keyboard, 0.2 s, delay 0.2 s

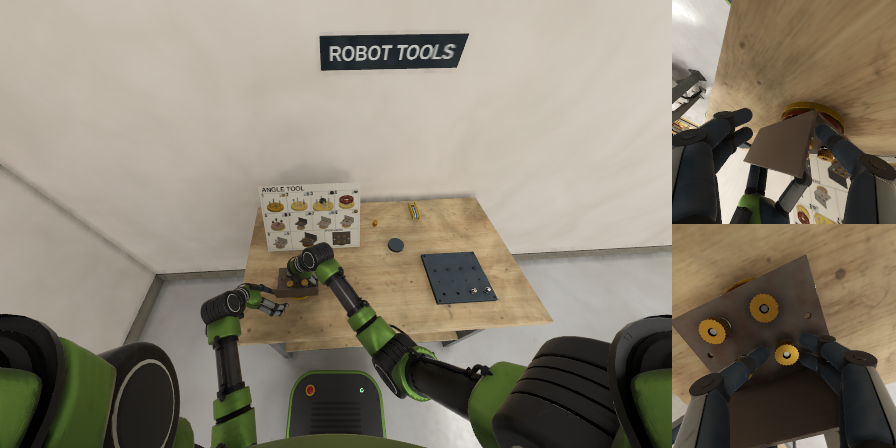R -123 816 359, 0 100 0, 97 0 -23, 33, tips 0 -25 145, 12 25 147, -12 25 147. L -208 800 285, 61 77 17, -58 29 76, 69, tips 0 44 145, 12 -42 146, -12 -42 147. Base. Head 0 52. Camera 887, 0 78 62, 100 0 0

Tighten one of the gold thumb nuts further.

R> d1 s1 q18 L> x1
